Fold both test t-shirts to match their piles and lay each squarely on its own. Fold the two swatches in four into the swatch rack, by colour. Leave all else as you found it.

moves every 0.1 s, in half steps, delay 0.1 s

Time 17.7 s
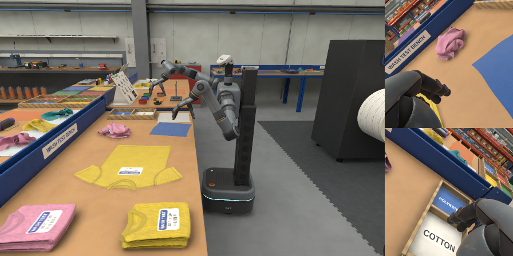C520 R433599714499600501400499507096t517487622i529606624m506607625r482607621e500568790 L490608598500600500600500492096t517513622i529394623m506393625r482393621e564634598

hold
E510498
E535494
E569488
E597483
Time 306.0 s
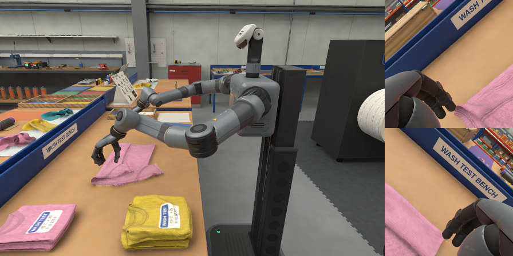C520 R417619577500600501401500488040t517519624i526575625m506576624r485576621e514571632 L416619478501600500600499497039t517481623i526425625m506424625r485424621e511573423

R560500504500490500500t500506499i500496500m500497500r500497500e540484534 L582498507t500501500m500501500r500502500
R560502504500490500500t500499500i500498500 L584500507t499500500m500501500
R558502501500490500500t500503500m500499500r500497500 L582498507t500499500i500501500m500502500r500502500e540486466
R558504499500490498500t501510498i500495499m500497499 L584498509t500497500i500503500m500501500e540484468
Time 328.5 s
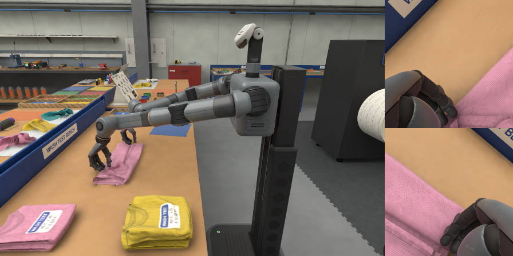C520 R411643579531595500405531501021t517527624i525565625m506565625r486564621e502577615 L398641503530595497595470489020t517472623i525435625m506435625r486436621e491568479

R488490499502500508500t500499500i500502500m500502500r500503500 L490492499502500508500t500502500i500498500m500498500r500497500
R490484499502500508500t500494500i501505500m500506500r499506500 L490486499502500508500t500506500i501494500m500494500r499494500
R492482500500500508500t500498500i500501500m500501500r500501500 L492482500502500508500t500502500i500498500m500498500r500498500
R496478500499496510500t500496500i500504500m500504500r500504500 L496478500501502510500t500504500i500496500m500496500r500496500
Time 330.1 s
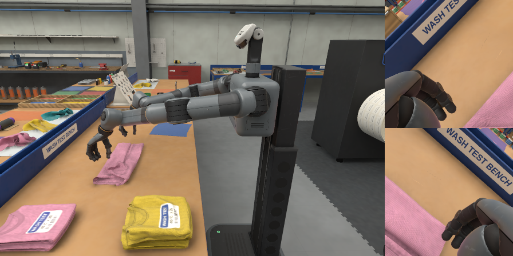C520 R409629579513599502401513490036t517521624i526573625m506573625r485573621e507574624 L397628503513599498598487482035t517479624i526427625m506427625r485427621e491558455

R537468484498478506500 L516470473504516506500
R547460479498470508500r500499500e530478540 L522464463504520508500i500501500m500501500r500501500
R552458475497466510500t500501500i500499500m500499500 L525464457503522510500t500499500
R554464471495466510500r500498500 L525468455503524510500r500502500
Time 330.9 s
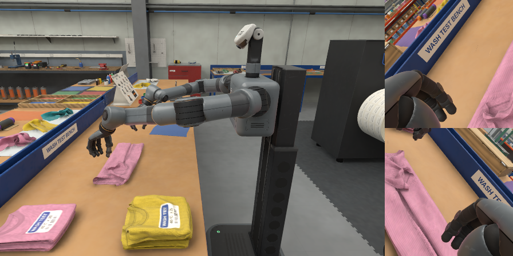C520 R429616567499600501414500449030t517524623i526570624m506571625r485571621e518569637 L405616486500600500589500454031t517477623i526430625m506429625r485429621e501552431

R555494451500470500500t500499500 L531496448502528500500
R555496447500470500500t500499500 L533496446500530500500
R557500443498470498500 L536498442500530498500e530492468
R558500439498470498500 L538498442500528498500
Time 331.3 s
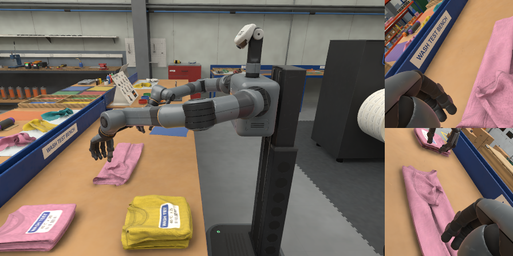C520 R441614556498600500428499430030t517523623i526570625m506570625r485571621e521568639 L412615474499600500576501436030t517477624i526430625m506430625r485429621e508551421

R558500433500468498500 L538498442500528498500
R558498431500468500500i500499499m500499500r500499500e483500487 L538502440500528498500m500501500r500501500
R558498427500470500500 L540502436500528498500
R556500427500472500500 L544498435500528498500i500501499
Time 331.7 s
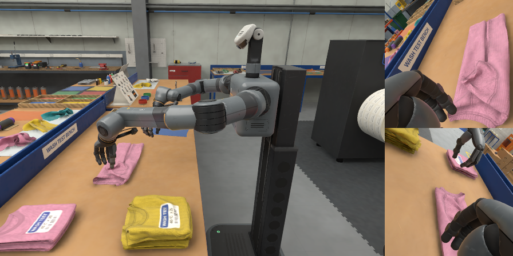C520 R454614542499600500447499415030t517523623i526570625m506570625r485570621e518569637 L420615462499600501561501421030t517477624i526430625m506430625r485430621e515550415

R548502439500476500500 L537496446500524500500
R535502456500482498500 L526498463500516498500
R517500477 L515500483500508498500
R504500494498498500500
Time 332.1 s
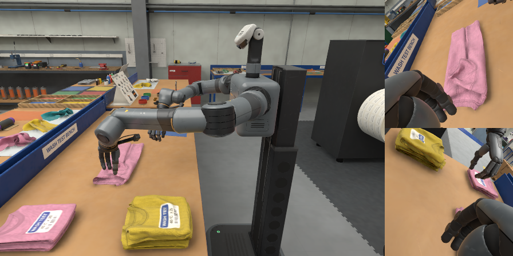C520 R463615530499600500461500408029t517523623i526569624m506569625r485570621e514571632 L428615451499600501549501413029t517477624i526431624m506430625r485430621e521551410

hold
hold
hold
L500500498
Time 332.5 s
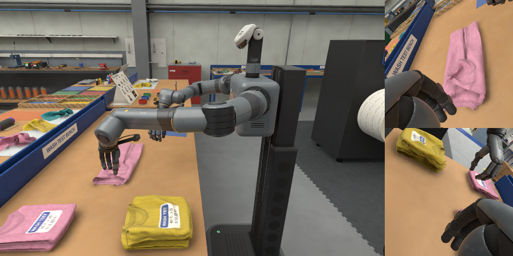C520 R463615530499600499461499408029t517523623i526569624m506569625r485570621e513571632 L428615451499600501548501412029t517477624i526431624m506430625r485430621e522551410

L500500496
hold
hold
hold
B504500499
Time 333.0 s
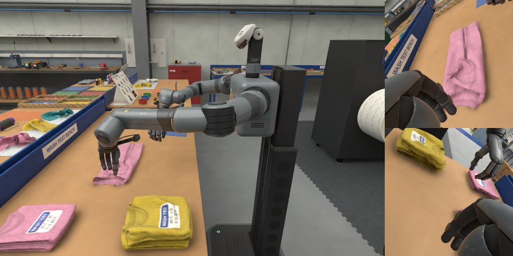C520 R463615530499600499461499408029t517523623i526569624m506569625r485570621e513571632 L428615451500600501548501412029t517477624i526431624m506430625r485430621e522551410

B515500493
L496502502 B531500485
B543499478
R488506504 B550499474
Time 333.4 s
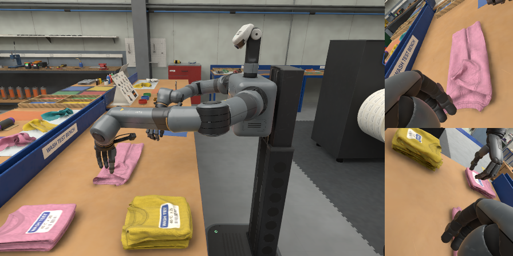C520 R456614533498600500458499409029t517523623i526569624m506569625r485570621e506571635 L418614455499600501546502411029t517477624i526431624m506430625r485430621e506551412

B549499475
B542499480
B529499486
B514500494
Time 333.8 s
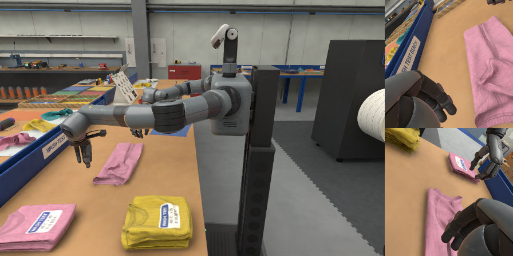C520 R436615542500600499452499412029t517523623i526569624m506569625r485570621e497571639 L393616467500600501540501408029t517477624i526431624m506430625r485430621e484551417

hold
hold
hold
hold
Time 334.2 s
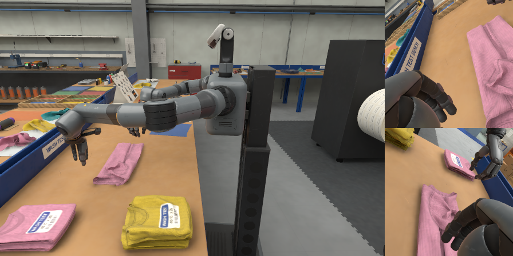C520 R434614543499600500452499412029t517523623i526569624m506569625r485570621e495571640 L391615469500600501539501408029t517477624i526431624m506430625r485430621e480551418

hold
hold
hold
hold
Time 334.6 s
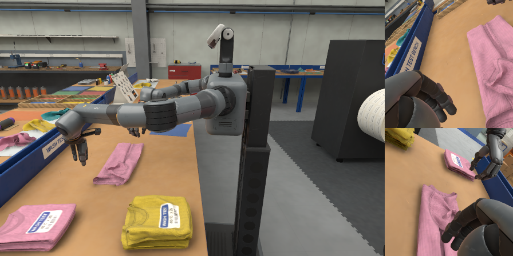C520 R434615543499600500452499412029t517523623i526569624m506569625r485570621e494571640 L390615469500600501539501408029t517477624i526431624m506430625r485430621e480551418

hold
R497502478500498500500 L500504504500502500500
R496502450500496500500i500501500 L504506508500504500500
R493504420500492500500t500501500i500500501 L508510510500506500500
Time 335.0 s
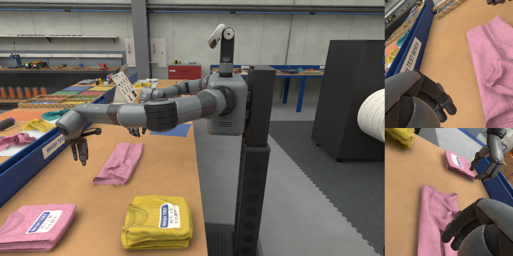C520 R434615542499600499452499412029t517523623i526569624m506569625r485570621e493572639 L391615469500600501538501408029t517477624i526431624m506430625r485430621e480551418

R490506400500490500500 L510512510500506500500
R487508396500490500500 L509514512500508500500
R488510400500490500500i500499500 L507514514500508500500t500499499
R488512408500490502500 L507516514500508500500
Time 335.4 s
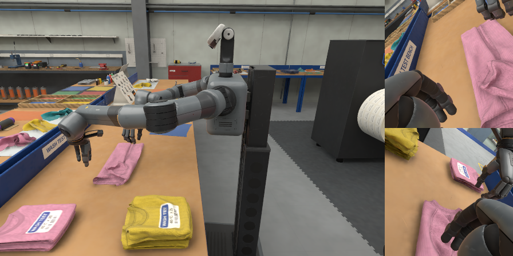C520 R432616522500600500458500409029t517524623i526570625m506569625r485570621e481576625 L392618471500600501534501406029t517477624i526431624m506430625r485430621e480552419

R490514414498490502500 L509516512500508500500t500499500
R492516418498492502500 L508516510500508500500
R493516424500492500500r500499500 L508516510500508500500t500501500i500499500r500501500
R493516432500490500500 L508518508500508500500t500499500i500501500m500501500
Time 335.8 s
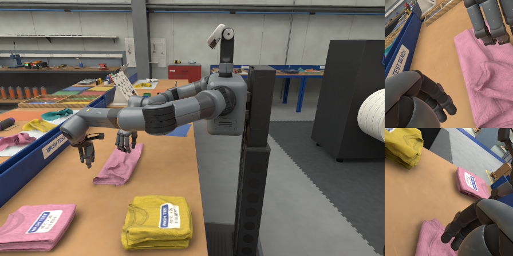C520 R430619503499600500465500406028t517524623i526569625m506569625r485570621e473578608 L394621474500600501528501404028t517475624i526431624m506430625r485430621e479554419

R495518438498490502500 L506520508500508500500t500499500i500501500
R496518448498490502500e488498452 L504520508498506498500t500499500
R496518456498490500500t500501500m500499500 L504520508498506498500i500499500
R496518464500490500500 L504520506500508500500i500500501
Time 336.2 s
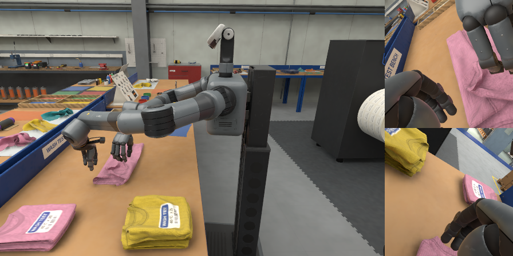C520 R428623489499600500472500404028t517524623i526569625m506569625r485569621e469579595 L395625476500600500523500403027t517475624i525432624m506431625r485431621e477556420

R497520470500492502500 L504520504500508500500
R499524476 L502522504i500501500
R499528482 L502524504500502500500
R499532484 L502528504
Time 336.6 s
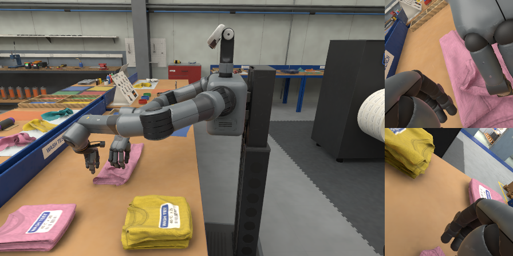C520 R428628482499600500477500403027t517525623i526569625m506568625r485569621e468579588 L396630477501600500518500402026t517475624i525431625m506431625r485431621e476559422

R499534486 L502530504500502500500e494510506
R501536486 L502532504e496508506
R499536488 L500528502500502502500e494510506
R500532492 L500526502500502502500
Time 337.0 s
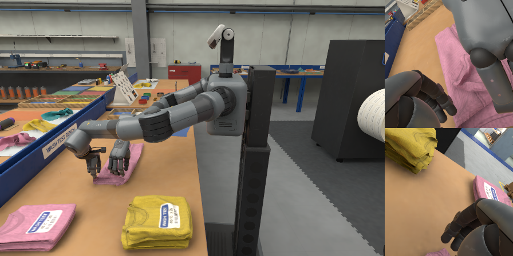C520 R427635479499600500477500403027t517525623i526569625m506568625r485569621e469582584 L396637477501600500517500401026t517475624i525432625m506431625r485431621e475561423

R500530494 L500524504500502500500
R502526496 L500522502
R502522498 L500520500500502500500
R500518500 L500518500
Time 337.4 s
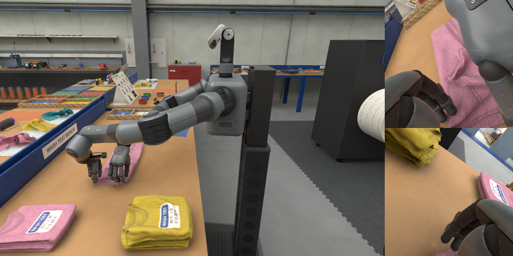C520 R428642478499600500477500403027t517525623i526569625m506568625r485569621e471585581 L396642478500600500515500401026t517475624i525432625m506431625r485431621e474564424

R500514500 L502516500
R500510500 L500510498
R500506500 L500508498i500499500
hold
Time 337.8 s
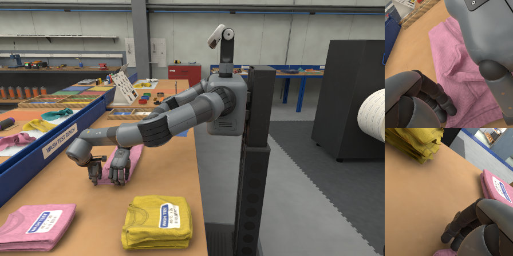C520 R428645477499600500477500403027t517525623i526569625m506568625r485569621e471586581 L396645478500600501515501401026t517475624i525432624m506431625r485431621e474566425

R498504500
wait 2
Rt500502500i500497499m500498500r500498500 Lt500498500i500500501m500502500r500502500
Rt501505499i500495499r501493500 L502508500t500496499i500501500m500501500r501506500
Rt501512497i499492498m500497499 Lt501488497i500505499m500503499
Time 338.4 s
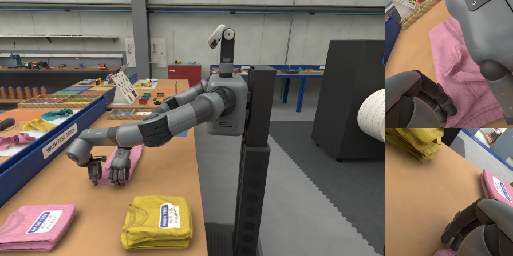C520 R428645478499600500477500403025t517526623i525567625m506567625r486568621e471586580 L396645478500600501515501401025t517474624i525433624m506432625r486432621e474566425

R498504502t502516496i499491498m500496499 Lt502482495i499508498m500505498
Rt501515496i499492498m500495499r500498500 Lt502483495i499509498m500505498
Rt502515495i499492497m500494498r500498500 L500506498t502483494i499510497m500506498r500502500
Rt501514495i499491497m500494498r500497500 L500506500t501486494i499510497m500506499r500503500
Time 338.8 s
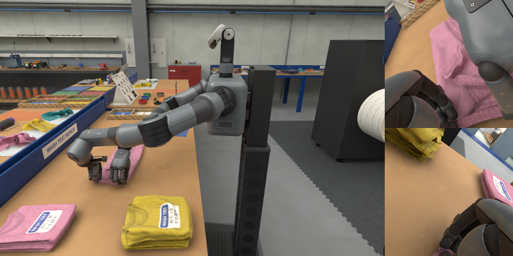C520 R427646478499600500477500403003t518541620i525558622m506563624r486562621e471586581 L396645478500600501515501401001t519456619i525441622m506437623r486437621e474566425

Rr500497500 Lt501487495i499510497m500506499
R498500502t501510496i499492498m500496499r500497500 L500506500t501489496r500503500
Rt502512495i499490497m500495499r500497500 Lt501488495m500504499r500503500
Ri499489497 Lt501489495i499511497r500503500
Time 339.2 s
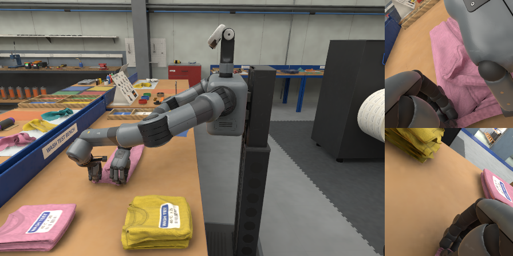C520 R427645478499600500477500403000t518543620i525558623m506560623r486558621e471586581 L396645478500600501515501401000t518455619i525441623m506442622r486441621e474566425

Rt502516493i499487495m500494498r500498500 L500508502t502486493i499512496m500505499
R500502502t503520491i499485494m500493498r500498500 Lt502482492i499514495m500505499r500502500
Rr500498500 Li499514495
Rt503521490i499484494m500493498r500498500 L500508502t503480491i499515495m500506498r500502500
Rt503522489i499483493m500492497r500498500 Lt503480490i499516494m500507497
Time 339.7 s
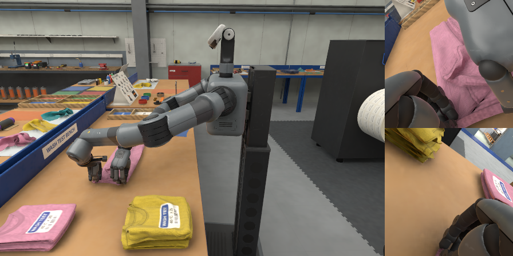C520 R428645478499600500477499403000t518543620i524558624m506558624r487555621e471587581 L396645478500600501515501401000t518455620i525441624m506443623r487444621e474566425

Ri499482493 L500508502t503479489i499517493r500502500
Rt503523489m500492496 Lm500507497r500502500
Rr500499500
Ri498481492m500491496 Lt503478489
Rr500498500 Lm500507497
Rt504524488
Li499517493
hold
Lm500508496
R498496502m500490496 L500504502r500501500
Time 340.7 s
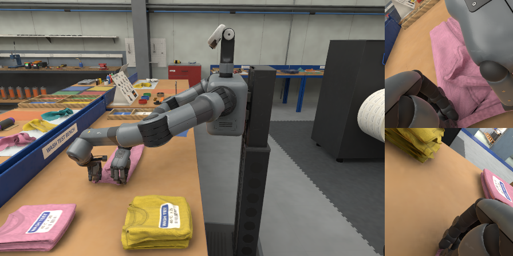C520 R428645478499600500477499403000t517543621i524558625m506557624r487552621e471587581 L396645479500600501515501401000t517455620i525442624m506444623r487447621e474566425

R498488504 L500496502
R498478506 L498484504i499518493m500508497
R498468508i498480492 L498470506
R500464510r500499500 L498462508
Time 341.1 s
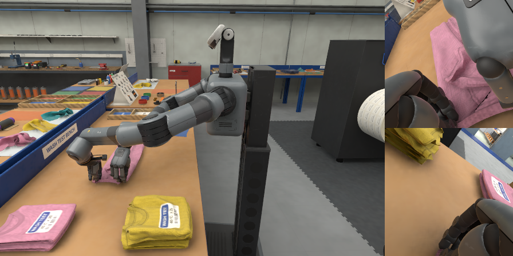C520 R427643479499600500477500403000t517543621i524557625m506557624r487552621e471586583 L396644479500600500515500401000t517454620i524442624m506444623r487448621e474565425

R501462512t504525487i498480491 L501462512t504477488m500508496r500501500
R499464512m500491496e493480516 L499464512i499518492e500478500
R499466514 L499466516
R499468518 L501470520
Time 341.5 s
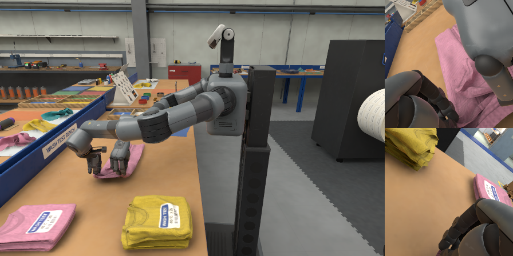C520 R427635481499600500477499403000t517543621i524556625m506556624r487551621e470582586 L396636481500600500515500401000t517454620i524444624m506445624r487448621e474561424

R501468520 L503470522
R499466524 L501468524
R499468526 L499468528
R499474524 L501472526
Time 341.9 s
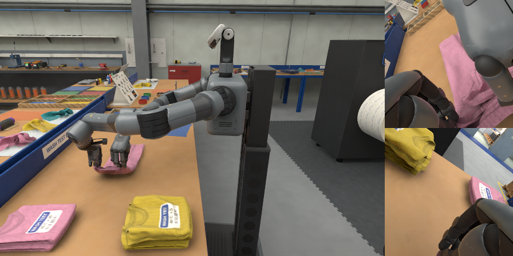C520 R427628486499600500477499403000t517543621i524556625m506556624r487551621e469580591 L396629486500600500515500401000t517454620i524444624m506445624r487448621e473559425

R501480518 L501478520
R500488510 L501486512
R500494504
hold
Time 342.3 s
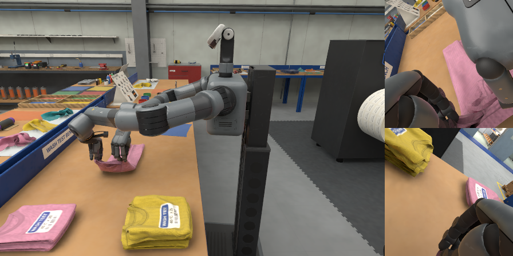C520 R427623490499600500477499403000t517543621i524556625m506556624r487551621e469578595 L396624490500600500515500401000t517454620i524444624m506445624r487448621e472557425

L500500500
hold
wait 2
L500500502
hold
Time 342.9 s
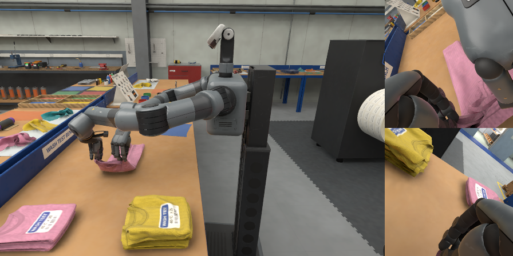C520 R427623490499600500477500403000t517543621i524556625m506556624r487551621e469578595 L396624490500600500515500401000t517454620i524444624m506445624r487448621e472557425

hold
hold
R500490510 L502490510
R501480522 L503478522
R502468536 L500466536
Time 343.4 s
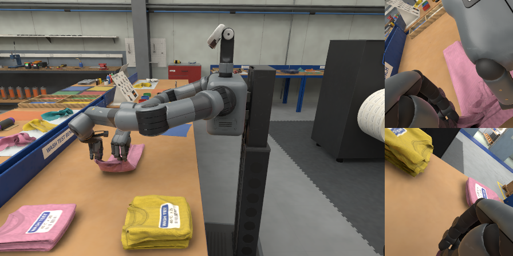C520 R427622491499600500477500403000t517543621i524556625m506556624r487551621e469578596 L396623491500600501515500401000t517454620i524444624m506445624r487448621e472557426

R504458546 L500460544e487480515
R502458550 L500458546
R502464552 L502462546
R502472552 L502470548
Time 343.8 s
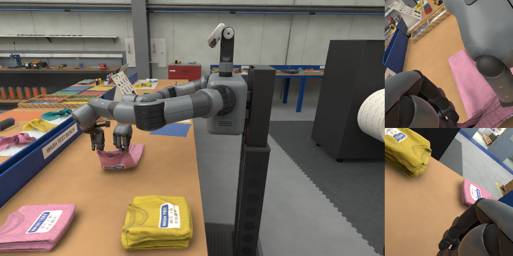C520 R427614500498600500477499403000t517543621i524556625m506556624r487551621e470574604 L396615500500600500515500401000t517454620i524444624m506445624r487448621e470553428

R500478550 L500476550
R500486552500500498500 L498486552
R500492552498500498500 L496492554
R500496554496500500500 L498498554500498500500e479496531
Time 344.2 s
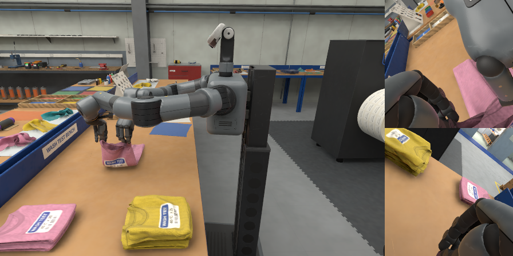C520 R427610511499600499477499403000t517543621i524556625m506556624r487551621e473573613 L396610511500600500515500401000t517454620i524444624m506445624r487448621e466552433

R498500558e524498545 L500500554e481494531
R498500558496500500500e528494547 L500498556
R498498558494500500500 L499498560500498502500
R501500560496500500500 L501502560
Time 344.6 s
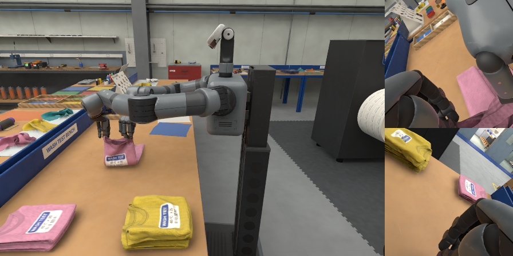C520 R427609523498600496477496403000t517543621i524556625m506556624r487551621e479573623 L396610523501600500515500401000t517454620i524444624m506445624r487448621e462551440

R501500562496500500500 L503502560500498500500
R501500560496500500500 L502500558
R500502558496498502500 L500500556
R500504556494498502500 L500502556502498502500
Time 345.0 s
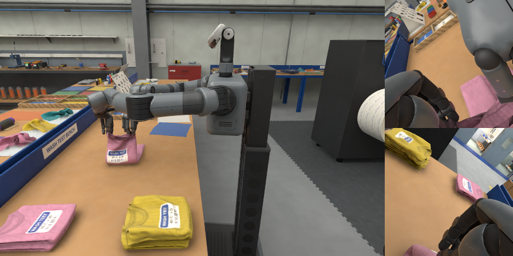C520 R427609536498600493477492403000t517543621i524556625m506556624r487551621e487573633 L396610536501600500517500401000t517454620i524444624m506445624r487448621e458552448

R500506556492500500500 L500506554e488498539
R498512556492500500500 L500514554500496500500
R498520554492500502500 L500520554
R498528554492500502500 L500526554500498500500
